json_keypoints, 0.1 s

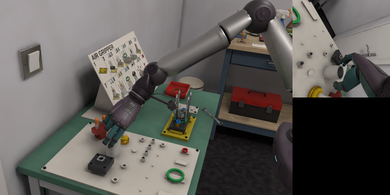R 653 218 70, 48 0 -88, 1 100 0, 60, tips 15 10 124, 24 84 126, 6 84 125, -10 40 66, -22 39 60. Base. Camera 344 881 588, 27 -85 -46, -94 -33 6
{"arm": {"points": [595.6, 218.5, 175.4, 652.8, 178.4, 70.0, 653.2, 258.1, 70.1], "thumb": [15.0, 9.6, 124.4], "index": [23.7, 84.2, 125.6], "middle": [6.4, 84.4, 125.5], "ring": [-9.9, 40.5, 66.3], "little": [-21.7, 38.9, 59.9]}, "base": [0.0, 0.0, 0.000]}

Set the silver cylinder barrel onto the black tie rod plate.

{"arm": {"points": [595.6, 218.6, 172.9, 652.8, 178.5, 67.5, 653.3, 258.1, 67.5], "thumb": [15.1, 9.9, 124.4], "index": [23.7, 83.9, 125.6], "middle": [6.4, 84.3, 125.5], "ring": [-9.9, 40.5, 66.4], "little": [-21.4, 39.3, 59.6]}}
